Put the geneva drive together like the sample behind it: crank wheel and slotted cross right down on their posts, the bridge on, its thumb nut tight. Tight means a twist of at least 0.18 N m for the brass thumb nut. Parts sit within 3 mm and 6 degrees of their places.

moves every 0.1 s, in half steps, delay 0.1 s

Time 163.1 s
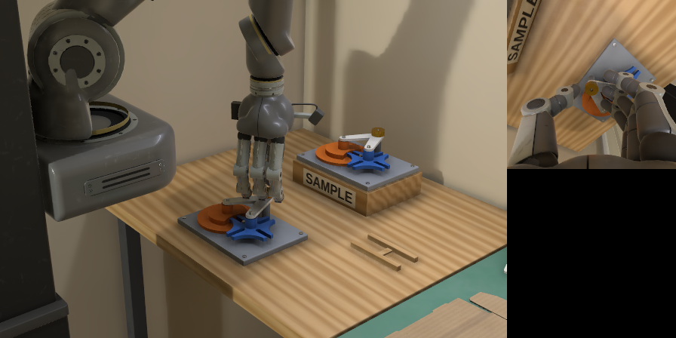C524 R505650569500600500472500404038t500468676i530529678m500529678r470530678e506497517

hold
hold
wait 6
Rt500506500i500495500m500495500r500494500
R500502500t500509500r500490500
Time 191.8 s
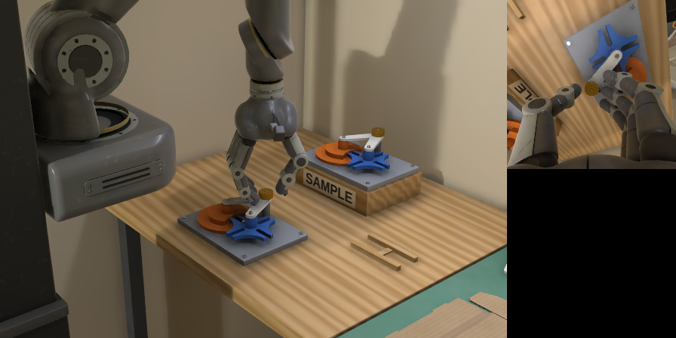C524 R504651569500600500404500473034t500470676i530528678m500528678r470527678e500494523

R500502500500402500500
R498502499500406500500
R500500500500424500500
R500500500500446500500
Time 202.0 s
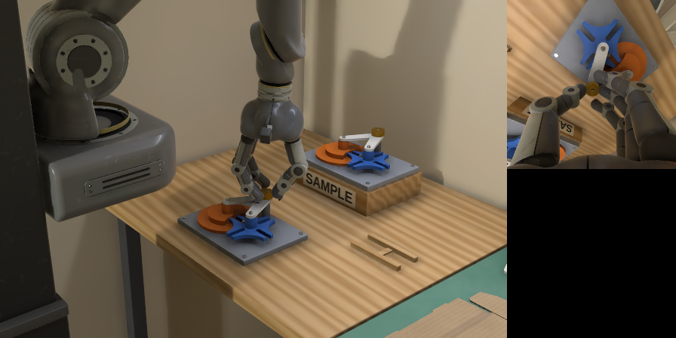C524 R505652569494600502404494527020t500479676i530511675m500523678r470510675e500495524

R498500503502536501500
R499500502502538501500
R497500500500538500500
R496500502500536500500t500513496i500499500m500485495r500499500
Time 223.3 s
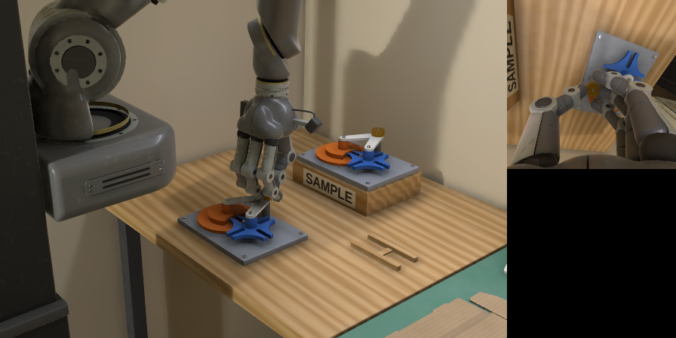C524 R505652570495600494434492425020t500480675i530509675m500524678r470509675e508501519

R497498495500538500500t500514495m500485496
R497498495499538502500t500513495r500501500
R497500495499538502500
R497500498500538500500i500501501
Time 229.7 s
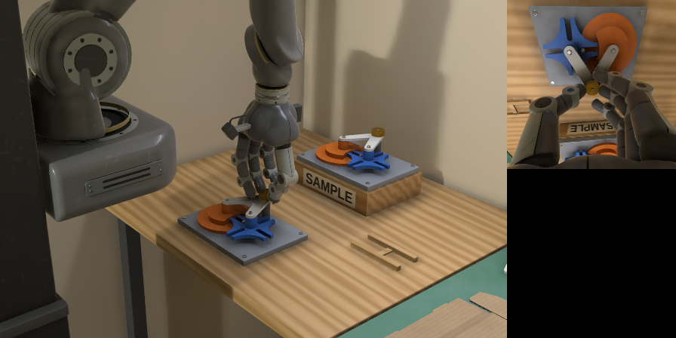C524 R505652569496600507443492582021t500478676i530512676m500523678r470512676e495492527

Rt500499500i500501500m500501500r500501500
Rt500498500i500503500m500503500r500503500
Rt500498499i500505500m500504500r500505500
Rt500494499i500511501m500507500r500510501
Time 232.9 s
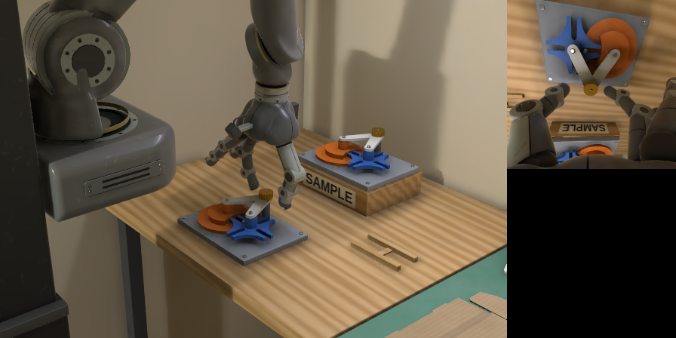C524 R504651570495600506433492573058t500450676i530624657m500532678r470624658e496493526

R502500501500496500500t500512500m500497500
R502500501500496500500t500512500
R500500500500496500500t500512500
R501498498500496500500t500504499i500499501m500492498r500500499
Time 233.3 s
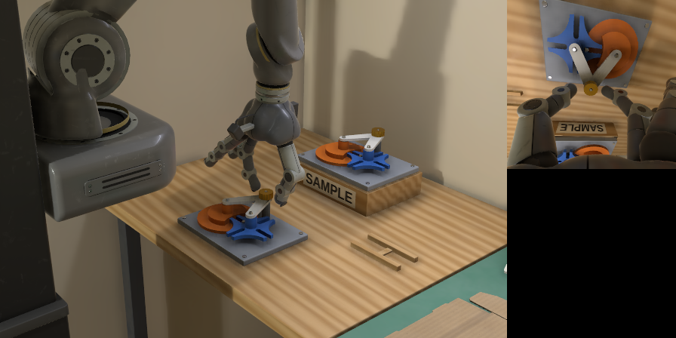C524 R504651570495600506430492571042t500463676i530624657m500528678r470624658e497493525

R501498498500496500500t500503500i500501500m500499500r500501499
R500500500500496500500t500505499i500499501m500494499r500501499
R500502500500496500500t500511497i500494505m500488496r500499501
R500500500500496500500t500501500i500499500m500501500r500503497
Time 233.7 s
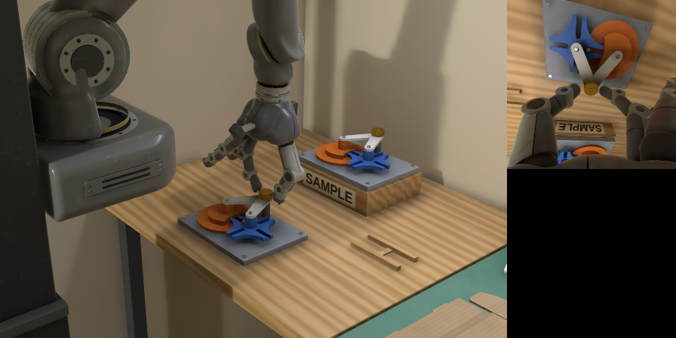C524 R504651570494600506428492569031t500469676i530623658m500523677r470622660e497493525

R500500500500496500500t500500501i500505496m500507502
R501500498500496500500i500503497m500509502
R500500500500494500500t500499501i500503497m500505501r500504496
R500498500i500505496m500501500r500505496
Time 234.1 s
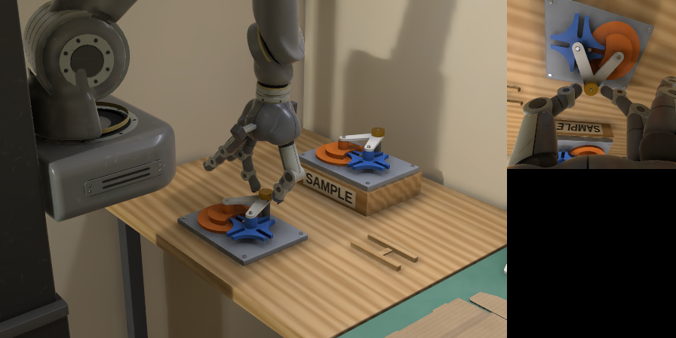C524 R505651570494600505425492566034t500471676i530619662m500528678r470621660e497493525

R500498500500496500500
R500500500500494500500r500503497
hold
R502500501500496500500i500503497
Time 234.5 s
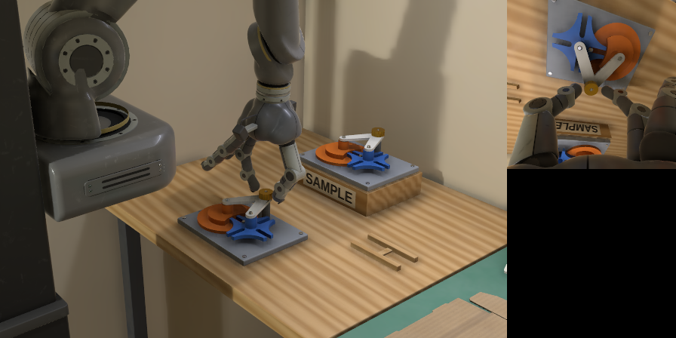C524 R505651570494600505423492563034t500470676i530623659m500528678r470625657e498493524

R500500500500494500500
hold
R498500499500496500500i500503497
R500500500500496500500
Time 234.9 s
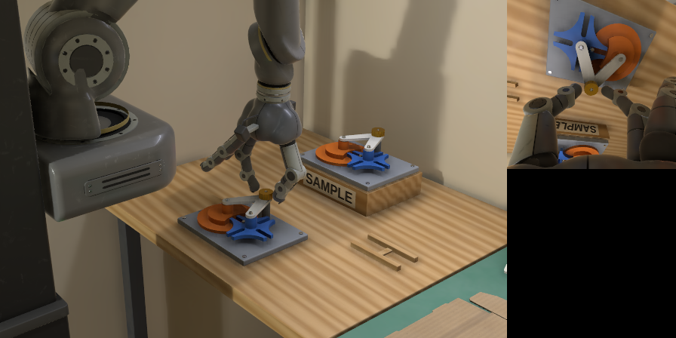C524 R505651570494600505420492560034t500470676i530622659m500528678r470625656e498494524

R500500500500496500500
hold
Ri500504496
R500502497
hold
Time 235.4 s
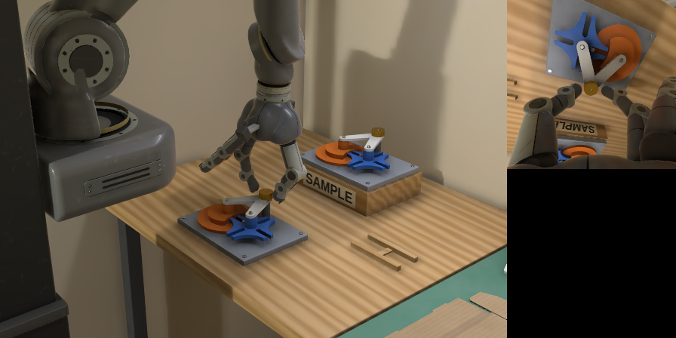C524 R504651570494600505419492559034t500470676i530622659m500528678r470625656e498494524

R500502500
hold
R500502500
R500502500
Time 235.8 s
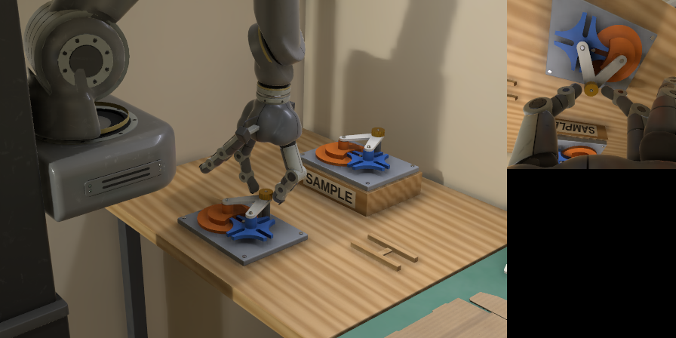C524 R504652569494600505419492559034t500470676i530622659m500528678r470625656e499494524

hold
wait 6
Rt500508500i500502498m500492500
R498500499t500502499m500497499r500499501
Rt500509497i500500499m500488496r500496504
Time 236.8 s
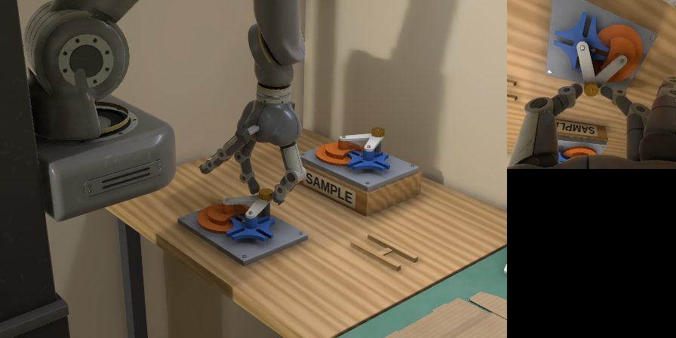C524 R504652569494600505419492559026t500474676i530621660m500524678r470625657e499494524

Rt500505500i500503497m500495500r500500501
Rt500500501m500500501
Rt500507498i500503497m500489497r500499501
Rt500514494i500499501m500477490r500495504
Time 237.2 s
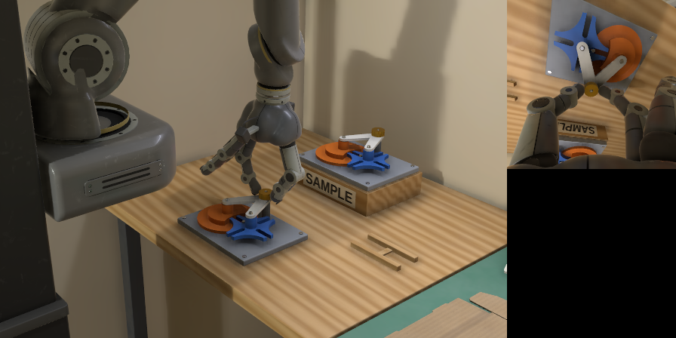C524 R504652569494600505419492559024t500475676i530620661m500523678r470624658e499494524

Rt500516493i500495504m500475489r500491507
Rt500517493i500494505m500472487r500492507
R498500499500502500500i500493505r500492506
R498500499500506500500t500518493i500494504m500470486r500492505
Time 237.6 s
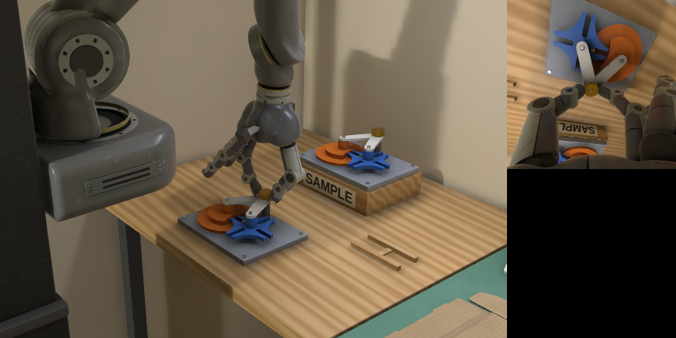C524 R504652570494600505420492559021t500477675i530614666m500522678r470615665e499494524

R497500498500510500500r500492505
R497498498498512499500m500471487r500492505
R498498499497512500500i500502498r500492505
R498500499499512502500
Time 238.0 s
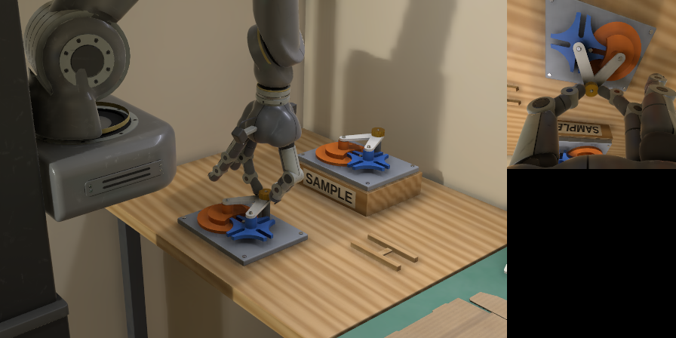C524 R504652569494600505426492566020t500477675i530604673m500521677r470604672e498494525

R498500499500514500500
R498498499500514500500
R498498499500512500500
R498500499500510500500
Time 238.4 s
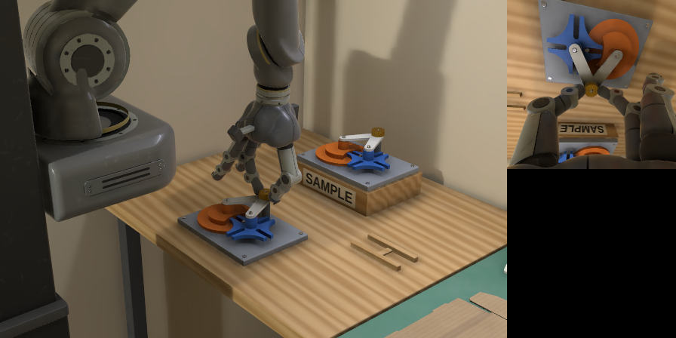C524 R504652569494600506432492573020t500477675i530602674m500521677r470601674e497493526

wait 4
Rr500498501
hold
hold
R498498499500504500500
R498498499500508500500
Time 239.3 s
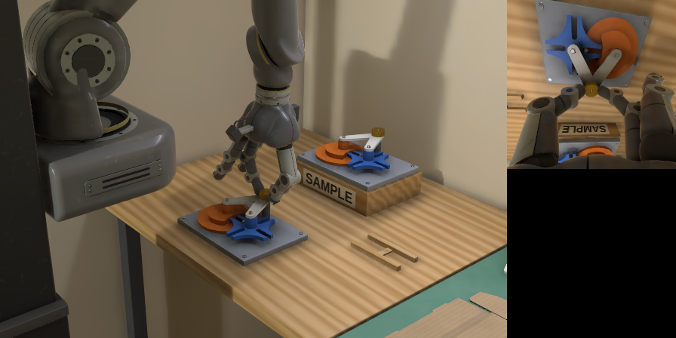C524 R504652569495600506434492574020t500477675i530602674m500521677r470599675e497493526

R498500499500512500500
R498500499500514500500
R498498499500512500500
R498498499500510500500
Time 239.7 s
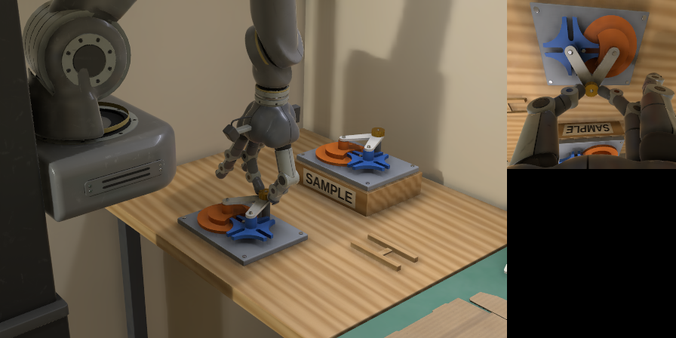C524 R505652569495600507439492579020t500477675i530602674m500521677r470599675e496493527

hold
hold
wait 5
Rt500515495i500506497m500477490
Rt500506498i500502499m500491497
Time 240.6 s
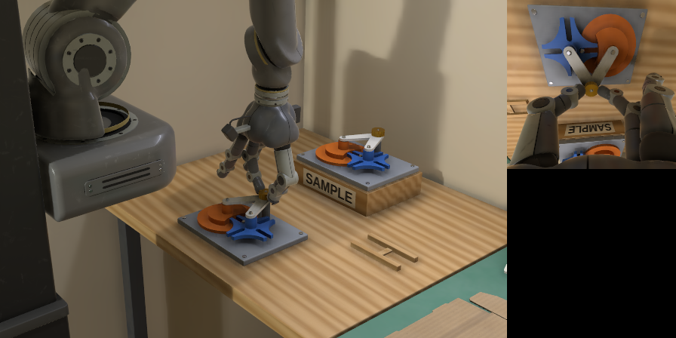C524 R505652569496600507441492580020t500477675i530602674m500521677r470599675e495493527

Rt500499500i500499500m500501500
Rt500498500m500502500
Rt500497500i500498501m500503500
Rt500496500m500503500
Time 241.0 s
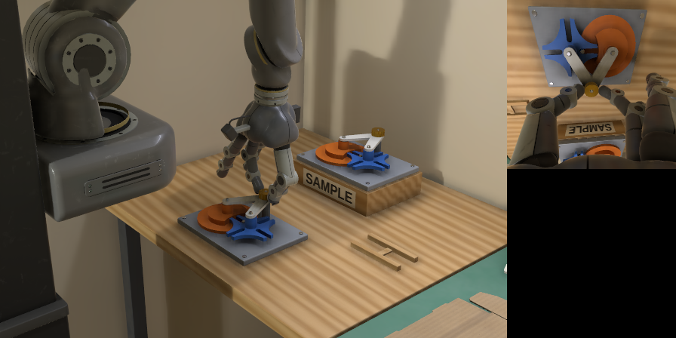C524 R504652569496600507442492581026t500475675i530602674m500524678r470599675e495493527

Rt500493500i500511494m500506500r500512493
Ri500515490m500506500r500515491
Ri500517487r500515490
Ri500512491r500511491
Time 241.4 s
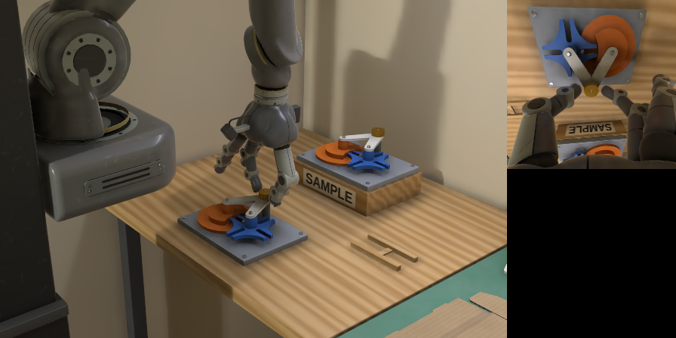C524 R504652569496600507442492581038t500468675i530616664m500530678r470612667e495493527

Rr500510492
Ri500508493r500509493
Ri500505495r500506495
Ri500503497
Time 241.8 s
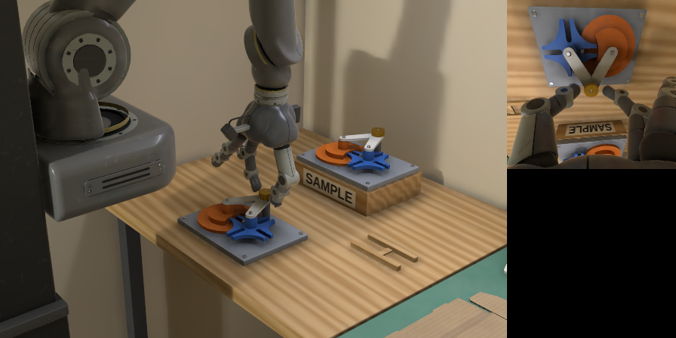C524 R504652569496600507442492581039t500468675i530623659m500530678r470623658e495493527

Ri500502498
Ri500505496r500504497
hold
Ri500502498r500503497
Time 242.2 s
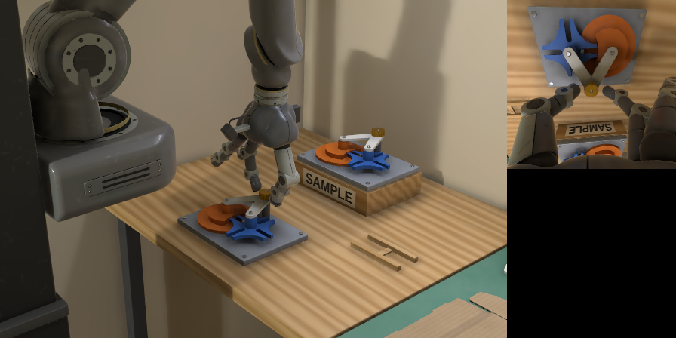C524 R504652569496600507442492581039t500468675i530624658m500530678r470623659e495493527

hold
hold
R500494500t500496500m500503500
R500486500t500488500m500512500
R500476500t500480500m500520500
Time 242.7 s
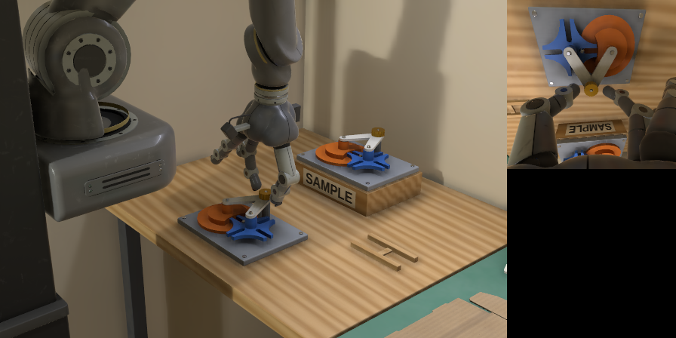C524 R504651569496600507442492581046t500464675i530624657m500534678r470625657e495492526

R500470500t500475500m500525500
R501468498t500474500m500527500
R501468498t500474500m500527500
R501468498499500502500t500471500m500527500
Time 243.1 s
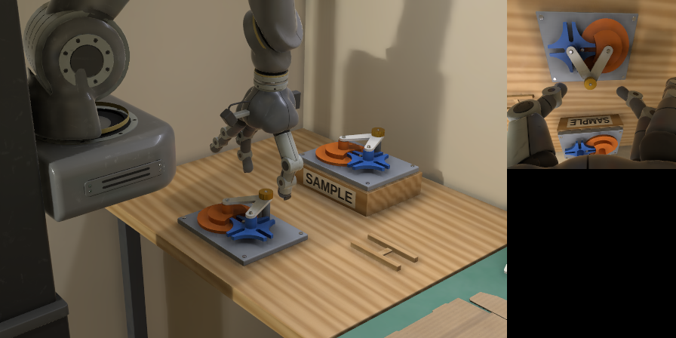C524 R504644569496600507442492581107t500436676i530624657m500566679r470625657e491487521

R500468500t500474501m500524500
R494470498498500499500t500480500
R488472496497498498500t500490500
R484472495t500496499m500502500
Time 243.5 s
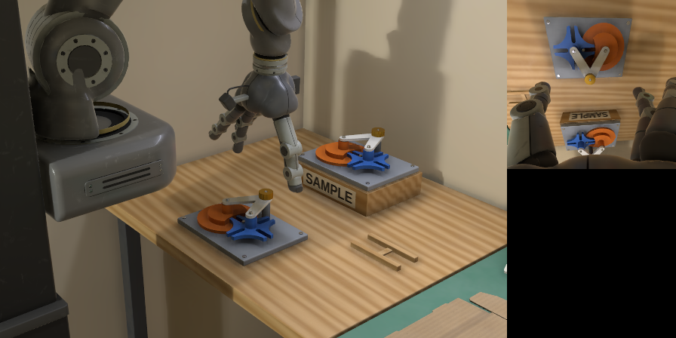C524 R504638569496600506441493581152t500410677i530624657m500590678r470625657e488484518

R484472495496498499500t500498499
R486472492496498499500
R485474493497496498500
R485474493497496498500
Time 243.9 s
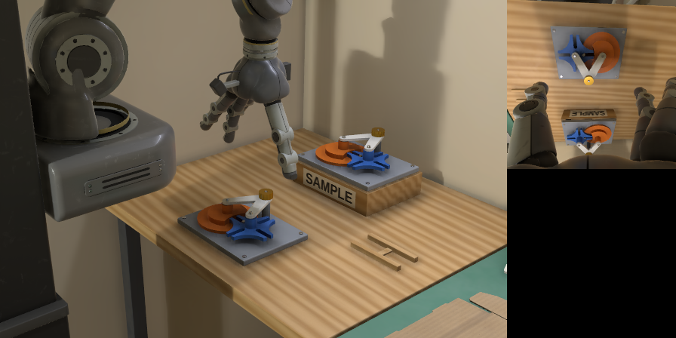C524 R500631567498600503440496580152t500408676i530624657m500591678r470625657e481480515

R487472494497498498500
R488472493496498499500
R488474493
R489480494498498499500
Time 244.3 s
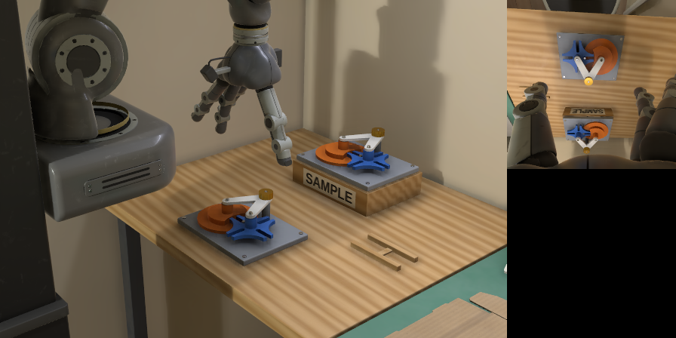C524 R497625566499600501438499578152t500408676i530624657m500591678r470625657e474477512

R491486495
hold
R500498500
hold
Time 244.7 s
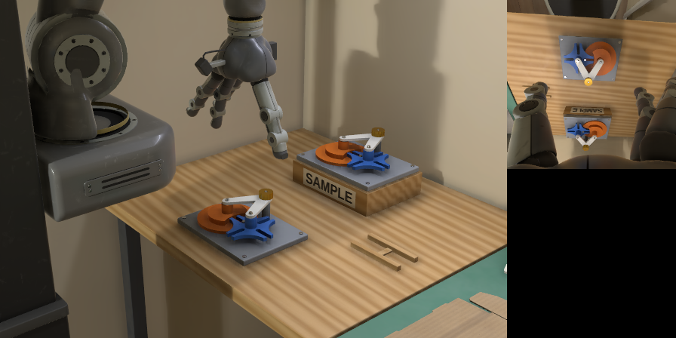C524 R496623565500600501437499578152t500408676i530624657m500591678r470625657e469475510

R500500500498500499500
hold
hold
hold
